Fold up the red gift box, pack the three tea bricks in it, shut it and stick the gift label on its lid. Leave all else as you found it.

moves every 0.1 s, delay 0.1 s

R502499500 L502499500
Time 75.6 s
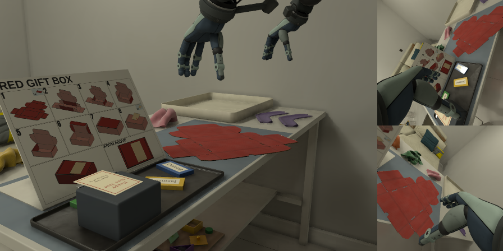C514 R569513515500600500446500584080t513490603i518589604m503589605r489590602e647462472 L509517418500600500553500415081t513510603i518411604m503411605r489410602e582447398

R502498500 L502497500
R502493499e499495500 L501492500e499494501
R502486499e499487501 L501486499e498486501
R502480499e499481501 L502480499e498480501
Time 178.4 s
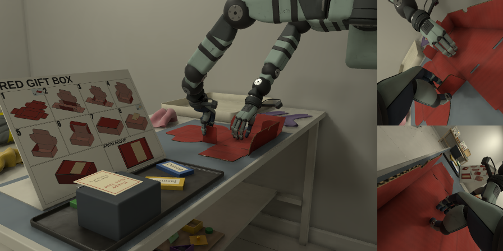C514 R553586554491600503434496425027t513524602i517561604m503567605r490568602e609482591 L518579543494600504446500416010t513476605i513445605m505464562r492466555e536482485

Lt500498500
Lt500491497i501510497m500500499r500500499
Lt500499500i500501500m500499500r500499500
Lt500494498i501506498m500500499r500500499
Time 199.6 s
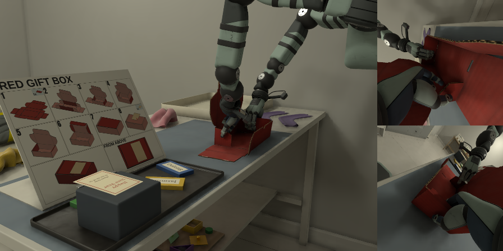C514 R567583573500600499440499420004t512533602i514548603m504551603r490552601e619477599 L534578532465590524446501416017t513481604i512441605m506463560r492467554e536468483

L500489500m500500502
L504474503500499499500
L512462506499498498500
L527468512499497496500
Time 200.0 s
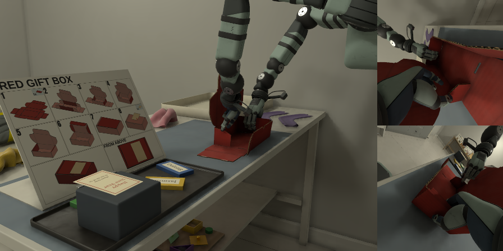C514 R567583572500600499440499420004t512533603i514548603m503550603r489552601e619477599 L534570533465591524447502415018t513482604i513439606m506464562r492466555e537463482

L541481517498495494500
L548490519497494492500
Rt505528484i503482492 L549492519497494492500
L547493519498494493500
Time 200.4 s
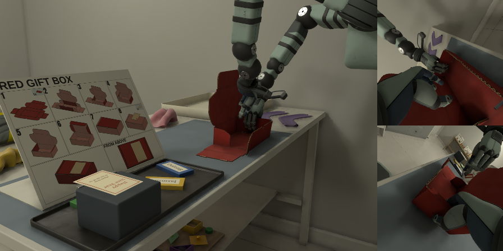C514 R567583572500600499440499420003t512533602i514548603m503550603r489552601e619477599 L552562540473594518453504412018t513482604i513439606m506463563r492466555e544452488

L543494517498495494500
L532496513499496495500
L520497508499497497500
L510499503500499498500
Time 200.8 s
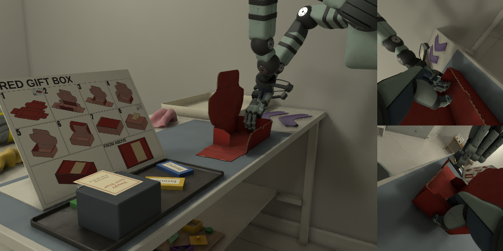C514 R567583573499600499440499420003t512533602i515548604m503550603r489552601e619477599 L568560547479597514460505408018t513482604i513439606m506463563r492466555e552450497

hold
hold
L500499499500500500500
hold
hold
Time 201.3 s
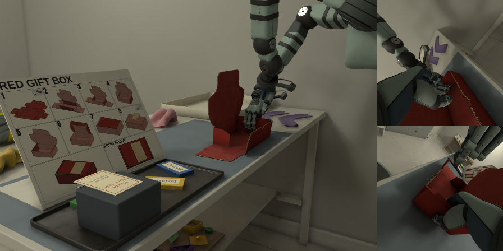C514 R567583573500600499440499420003t512533602i515548604m503550603r489552601e619477599 L569560548480597514461505408018t513482604i513439606m506463563r492466555e554450498

hold
hold
L500499499
L500499498
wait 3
Lt504498500i500498500
Rt504527485i501483492m500493496 Lt524487498i500480499m499499512r500501506
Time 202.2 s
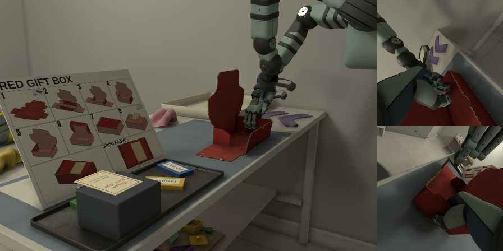C514 R567583573499600499440499420003t512533602i515548604m503550603r489552601e619477599 L569560547480597514461505408018t513482604i513439606m506463563r492466555e554449498

Lt540470488i502460492m497475539r499493528
Ri500485494 Lt539455474i506453483m497431537r496458544
Ri495492498 Lt518448464i507465482m499415512r494421526
Ri494494498 L501499499t496457468i507481486m501435488r495420497
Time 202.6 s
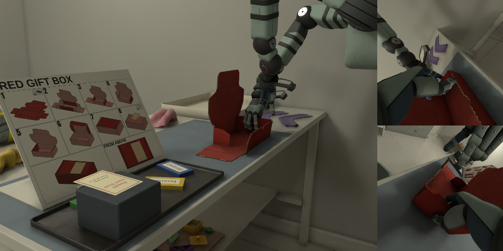C514 R566583573499600499440499420003t513533603i524547604m503550603r490551601e619477599 L569560547480597514461505408023t552456595i515403599m503440602r491459585e554449498

Rt504527485i495491496 Lt488474480i505492493
Rt505529484i497483493m501489496r500495498 Lt492491494i502500500m501494495r499486490
Ri498482492 Lt497505504i496518514m500518510r500503502
Lt494518511i492546522m499558512r502536517
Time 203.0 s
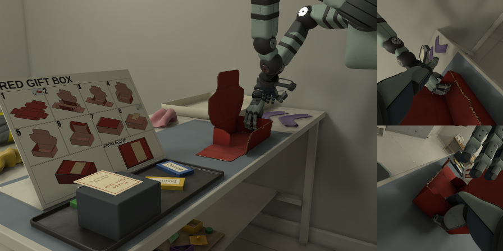C514 R567583573500600499440499420003t512534602i518549605m503551603r489552601e619477599 L570560547480597514461505408022t550414563i522384586m504376591r485381584e554449498

Lt485530510i493565516m501580484r505572502
Rt507529484i500480491 Lt475538501i498556505m502564462r505574471
Lt476532495i500530498m503530462r504548458
Lt484520495i500511498r502515470
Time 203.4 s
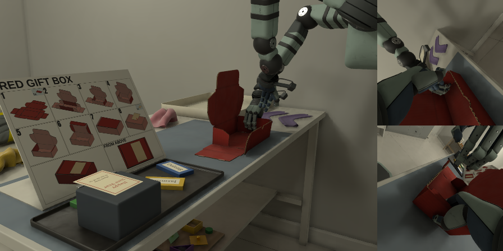C514 R567583572500600499440499420003t511533603i516548605m503550603r489552601e619477599 L569560547480597514461505408000t535441574i513445608m504457583r490452589e554449498

Ri498484492 Lt492509497i500503499m500501493
Rt505530483i497485493 Lt496504499i500504499r500500495
L503500504501499502500t498502499i501504499r500500496
L507502513503498505500i501503499e505506509
